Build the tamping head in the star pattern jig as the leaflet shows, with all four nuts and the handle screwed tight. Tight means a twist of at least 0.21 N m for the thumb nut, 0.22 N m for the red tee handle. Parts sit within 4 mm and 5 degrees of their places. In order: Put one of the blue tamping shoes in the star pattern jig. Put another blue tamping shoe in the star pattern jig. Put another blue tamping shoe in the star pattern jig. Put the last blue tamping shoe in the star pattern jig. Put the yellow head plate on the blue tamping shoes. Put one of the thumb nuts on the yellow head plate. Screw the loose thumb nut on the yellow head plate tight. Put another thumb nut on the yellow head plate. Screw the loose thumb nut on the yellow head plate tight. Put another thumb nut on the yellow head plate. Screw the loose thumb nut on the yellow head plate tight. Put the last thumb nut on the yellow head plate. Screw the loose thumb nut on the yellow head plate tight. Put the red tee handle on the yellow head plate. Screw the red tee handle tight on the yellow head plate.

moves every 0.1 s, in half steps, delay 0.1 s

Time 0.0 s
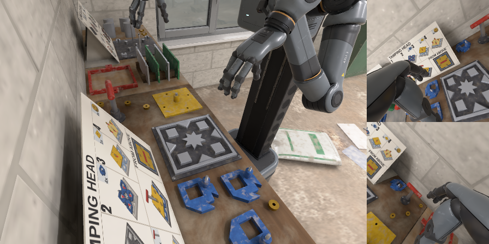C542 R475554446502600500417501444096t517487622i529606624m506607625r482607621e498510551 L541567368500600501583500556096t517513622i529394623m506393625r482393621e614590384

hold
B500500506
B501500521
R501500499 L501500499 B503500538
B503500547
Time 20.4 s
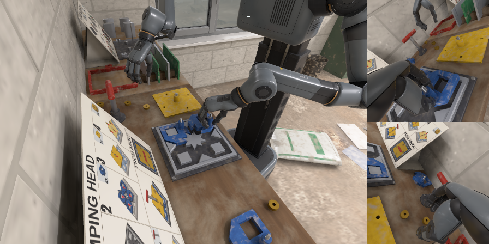C542 R463604435502600501445502416043t517517623i526577624m506577624r485577621e489525540 L529618386488599507597513482012t516468623i525437625m506440625r487445621e645585382

L500508500t504478492
L503510500
L502510499
L499508498504500499500
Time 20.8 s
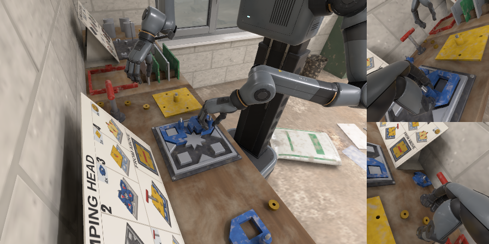C542 R463604435502600501445502416043t517517623i526577624m506577624r485577621e489525540 L529621386488599507597513482013t517468623i525437625m506440625r487445621e645585383

L497508500506500498500
L499508498506500498500
L499510498506500498500
L499508498506500498500
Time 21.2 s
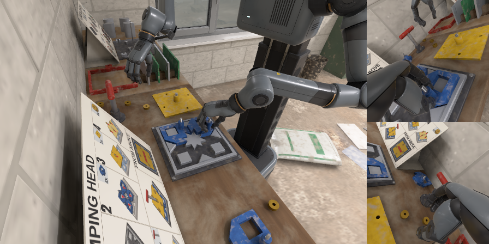C542 R463604435502600501445502416043t517517623i526577624m506577624r485577621e489525540 L529624386490599510598512482013t517468623i525437625m506440625r487445621e644585382

L500508500
L500506500
hold
hold
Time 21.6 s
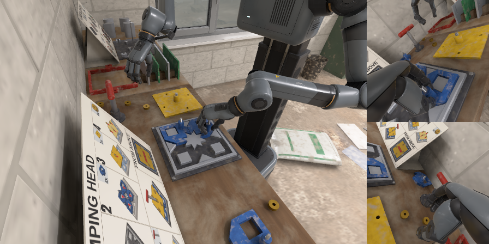C542 R464604435502600501445502416043t517517623i526577624m506577624r485577621e489525540 L528625386491599512598511482012t517468623i525438625m506441625r487445621e643585382

L501502502t502484495i499512496m500507497
Lt501495499i500503499m500502499
Lt500501500i500499500m500499500r500499500
Lt500501500i500499500m500499500r500498500
Lt500502500i500498500m500498500r500497500
Lt500502500i500498500m500498500r500497500
Lt500506500i501494500m500492500r499492500
L500500500t500511500i501490500m500487499r499484500
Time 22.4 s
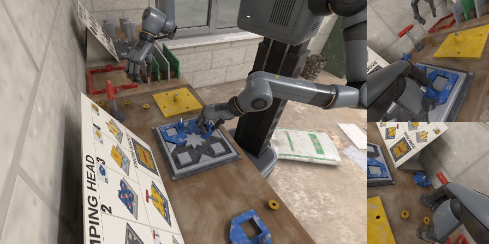C542 R464604435502600501445502416043t517517623i526577624m506577624r485577621e489525540 L528626386491599513598511482019t517471623i525434625m506437625r486442621e644585382

Lt500509500i501492500m500488499
Lm500494500
Li500499500r500496500
Lt500500501
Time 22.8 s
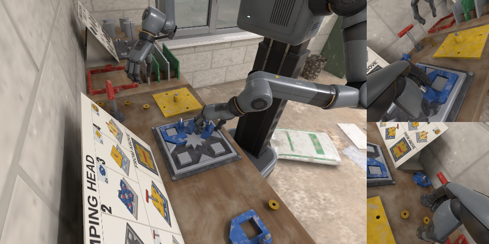C542 R464604435502600501445502416043t517517623i526577624m506577624r485577621e489525540 L528626386491599513598511482039t517481623i526426625m506425624r485427621e644585382

L500492500
L500466500
L501444492500498500500
L510440464500490497500
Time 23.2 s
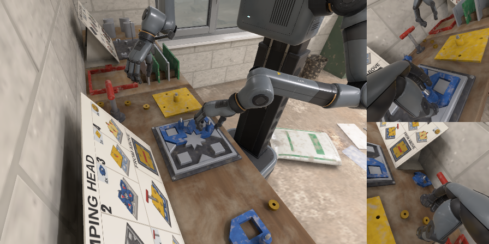C542 R464604435502600501445502416043t517517623i526577624m506577624r485577621e489525540 L528621386491599513598511482039t517480624i526426625m506425625r485426621e644585381

L516452434499482496500
L522474411498476494500
L525490396499472493500
L527498392499470493500
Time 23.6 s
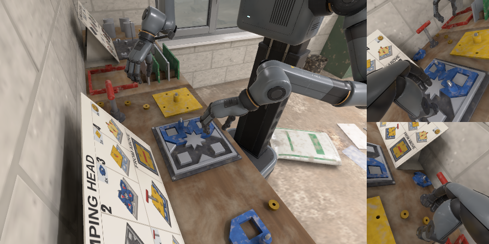C542 R464604435502600500445501416043t517517623i526577624m506577624r485577621e489525540 L532612370493599511600508497038t517480624i526426625m506425625r485426621e646581377

L525498393498470494500
L526498395496470495500
L526496395496470495500
L526496395496470495500
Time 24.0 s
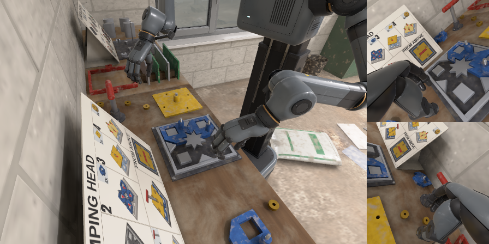C542 R464604435502600500445501416043t517517623i526577624m506577624r485577621e489525540 L538612350494599509598504517038t517480624i526426625m506425625r485426621e648578374

L525496393496470495500
L525496393496470495500
L525496393496470495500
L525496393496470495500
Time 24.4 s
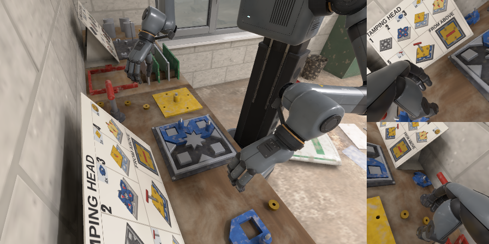C542 R464604435502600500445501416043t517517623i526577624m506577624r485577621e489525540 L544611323497600505591501542038t517480624i526426625m506425625r485426621e647575371

L526498395496470495500
L525498399495472497500
L520500410495474497500
L515510435496480498500
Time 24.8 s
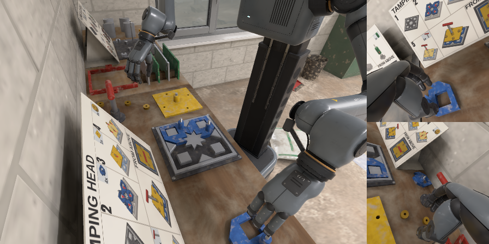C542 R464604435502600501445501416043t517517623i526577624m506577624r485577621e489525540 L550610300499600503579499561038t517480624i526426625m506425625r485426621e642572367

L509520463496488498500
L503516485
hold
hold
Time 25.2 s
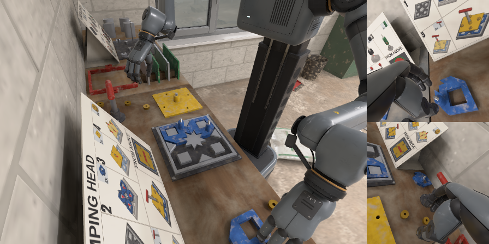C542 R464604435502600501445502416043t517517623i526577624m506577624r485577621e489525540 L552613293500600501574499567038t517480624i526426625m506425625r485426621e638572365

hold
hold
L500502500t500499500i500501500m500501500r500501500
L500520500
L498540501m500501500
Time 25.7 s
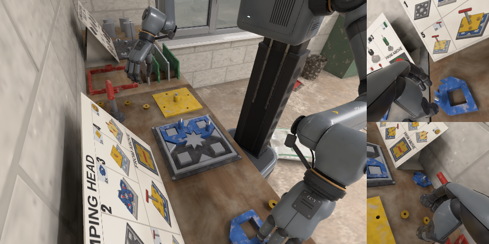C542 R464604435502600501445502416043t517517623i526577624m506577624r485577621e489525540 L552613293500600501574499567038t517480624i526426625m506425625r485426621e638572365

L498548501
L498546501
L500538500
L500530500
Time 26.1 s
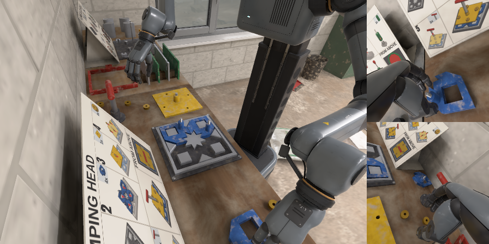C542 R464604435502600501445501416043t517517623i526577624m506577624r485577621e489525540 L551623293500600501574499567037t517480624i526426625m506426625r485426621e636574367

L500518500
hold
hold
hold
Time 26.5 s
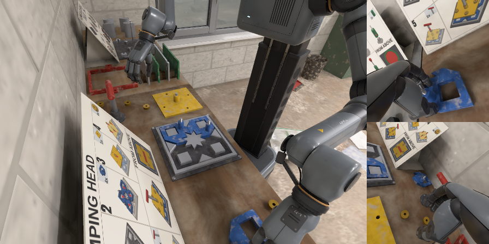C542 R464604435502600501445502416043t517517623i526577624m506577624r485577621e489525540 L551627293500600501574499567037t517480624i526426625m506426625r485426621e635575368

hold
Lt500496500i500503500m500503500r500503500
Lt500494500i500505500m500505500r500505500
Li499505500m500505500r500505500
Lt500495500i499505500m500505500r500505500
Lt500495500i499506500m500505500r500505500
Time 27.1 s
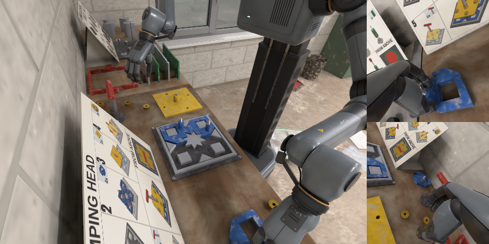C542 R464604435502600501445502416043t517517623i526577624m506577624r485577621e489525540 L551627293500600501574499567027t517474624i526431625m506431625r485431621e635575368

Li499506500m500505500r500505500
Lt500495500i499506500m500505500r500505500
Lt500500499i499506500m500505500r500505500
Li500501500m500505500r500505500
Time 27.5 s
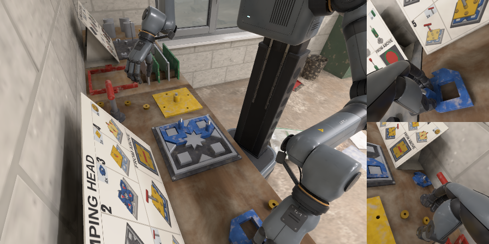C542 R464604435502600500445501416043t517517623i526577624m506577624r485577621e489525540 L552627293500600501574499567017t517471624i525437625m506437625r486437621e635575368

Lm500506499r500506500
L501500502t501487497i499507498m500502499r500506500
Lt502477494i499512496m500503498
Lt502477494i499512496
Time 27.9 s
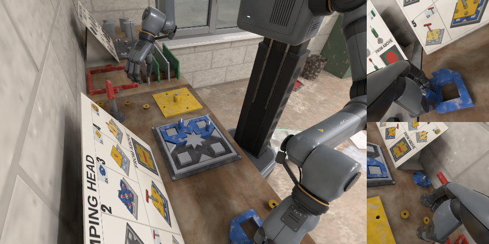C542 R464604435502600501445502416043t517517623i526577624m506577624r485577621e489525540 L552627293500600501574499567015t517471623i525439625m506440625r487444621e635575368

Lm500505498
Lt503481494i499513495m500506497
hold
L500496500t503480493i499514495m500507497
L500480500
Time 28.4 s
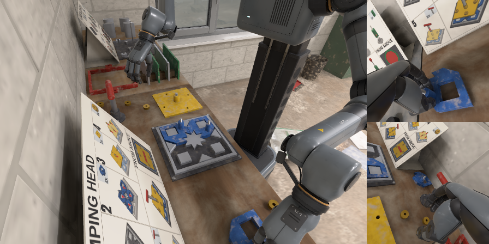C542 R464604435502600501445502416043t517517623i526577624m506577624r485577621e489525540 L552627293500600501574499567013t516469623i525439625m506439625r487445621e636575368

L498462504501504502500t503479493
L490458529501520502500t504477492i499516494m500508497
L481464556501538502500t504475490i499518493
L474474574501548502500t504474490m500509496
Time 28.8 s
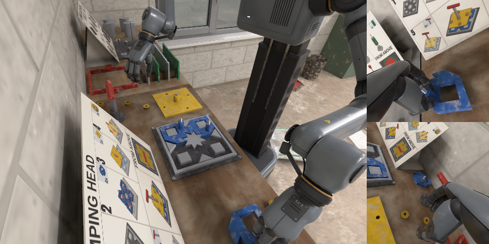C542 R464604435502600501445502416043t517517623i526577624m506577624r485577621e489525540 L550620297500600501581499559013t516468623i525438625m506438625r487445621e638574367

L471482579504552502500
L471488579504554502500t505475490
L469488580504556502500
L471488579505556503500
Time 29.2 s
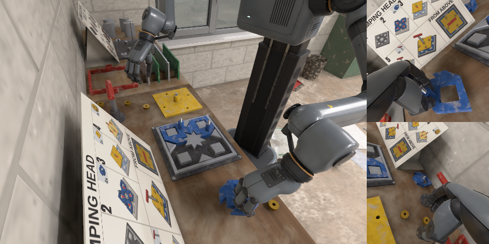C542 R463604435502600501445502416043t517517623i526577624m506577624r485577621e489525540 L544617314500600503597499523013t516468623i525438625m506438625r487445621e641572366

L470486578505554503500
L471488579504554505500
L469488580504554505500
L469488580504554505500
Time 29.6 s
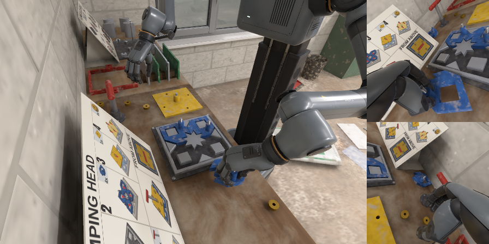C542 R464604435502600501445502416043t517517623i526577624m506577624r485577621e489525540 L538615331499600505598502481013t516468623i525438625m506438625r487445621e639571364

L471490579504554505500
L469490580504554505500
L469490580502554503500
L473490575502550503500
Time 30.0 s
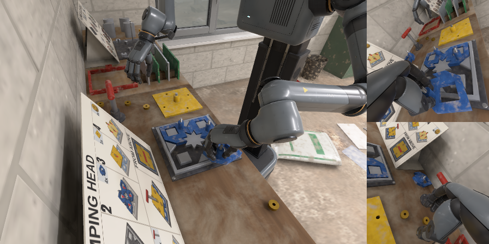C542 R464604435502600501445502416043t517517623i526577624m506577624r485577621e489525540 L531614348499600507582505443013t516468623i525438625m506438625r487445621e631571363

L478496566504544505500
L485512545502530503500
L493526521501514502500
L498520507
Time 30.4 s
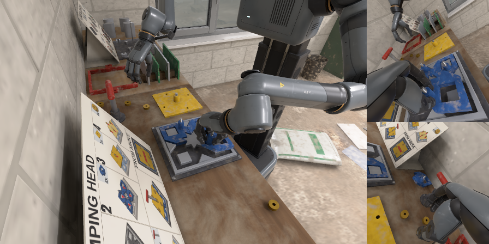C542 R463604435502600501445502416043t517517623i526577624m506577624r485577621e489525540 L526615360499600509563508423013t516468623i525438625m506438625r487445621e623571363

hold
L500498500
hold
L500498500502500499500
L502500499503498495500
